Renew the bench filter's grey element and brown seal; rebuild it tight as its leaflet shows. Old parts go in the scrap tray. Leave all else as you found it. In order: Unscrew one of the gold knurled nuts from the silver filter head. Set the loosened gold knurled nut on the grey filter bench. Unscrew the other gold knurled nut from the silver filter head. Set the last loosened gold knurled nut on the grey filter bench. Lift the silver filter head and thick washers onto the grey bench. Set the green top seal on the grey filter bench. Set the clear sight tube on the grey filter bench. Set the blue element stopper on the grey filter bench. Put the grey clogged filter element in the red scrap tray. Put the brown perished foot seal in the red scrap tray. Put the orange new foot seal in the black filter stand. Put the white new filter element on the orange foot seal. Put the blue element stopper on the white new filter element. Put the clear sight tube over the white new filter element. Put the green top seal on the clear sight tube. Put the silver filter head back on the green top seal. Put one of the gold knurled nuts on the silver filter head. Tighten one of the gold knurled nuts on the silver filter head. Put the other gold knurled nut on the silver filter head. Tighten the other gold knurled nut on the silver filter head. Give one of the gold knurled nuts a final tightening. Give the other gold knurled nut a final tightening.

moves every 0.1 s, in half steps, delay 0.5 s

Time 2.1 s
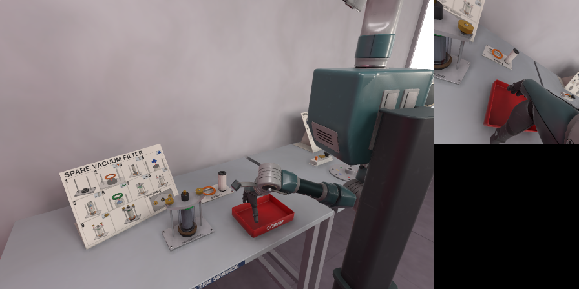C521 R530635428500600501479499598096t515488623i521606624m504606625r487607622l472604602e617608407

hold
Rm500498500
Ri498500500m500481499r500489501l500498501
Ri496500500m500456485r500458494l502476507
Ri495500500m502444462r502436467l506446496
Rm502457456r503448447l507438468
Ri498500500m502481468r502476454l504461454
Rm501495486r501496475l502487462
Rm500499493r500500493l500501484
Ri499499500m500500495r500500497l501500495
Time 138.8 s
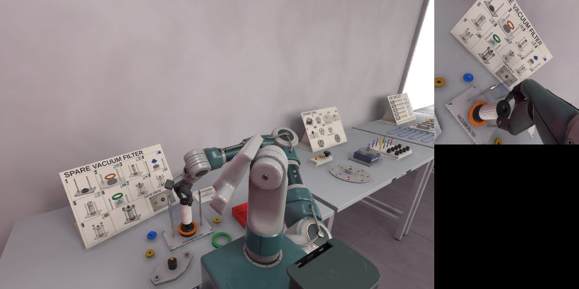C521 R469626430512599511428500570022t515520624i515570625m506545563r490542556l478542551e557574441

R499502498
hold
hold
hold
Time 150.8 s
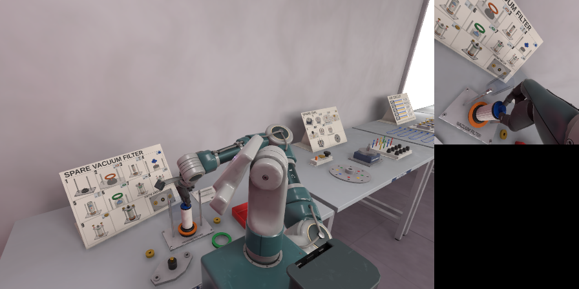C521 R469627430512599509449498586008t514529624i516559625m506545563r490543556l478542551e552571438

Rt500490500i500503502r500500502
Rr500500502
Rl501500501
Rr500499501
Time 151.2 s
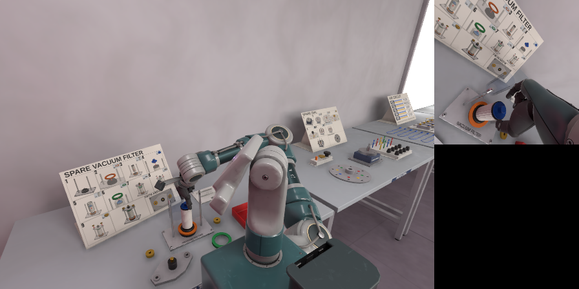C521 R469627430512599509449499586039t515512625i515587624m507544570r490541562l478540556e552571438

R499490498r500499501
R499474498l500499501
R495464505
R487462520e502488493
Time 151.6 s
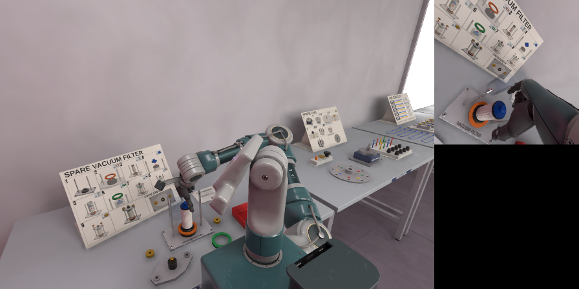C521 R469627430512599509449499586059t515496625i515598625m507544574r490541565l478540558e552571438

R472472541e495496497
R459484562501498498500e482508503
R451500574e471518508
R447516578501500498500e463524510
R455530567e465528510
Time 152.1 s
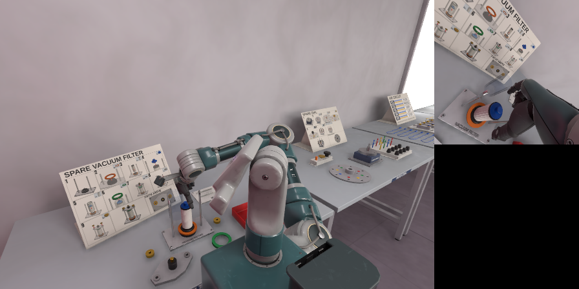C521 R469623431512599509449498586059t515496625i515598625m507544574r490540566l478539559e553569438

R468538547500500500500
R482538526
R492532509
R498522499
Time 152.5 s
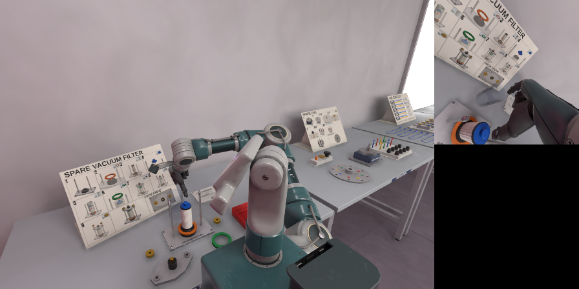C521 R462619443514599509448499585059t515496625i515598625m507544574r490540566l478539560e549570438

R499510496
hold
hold
hold
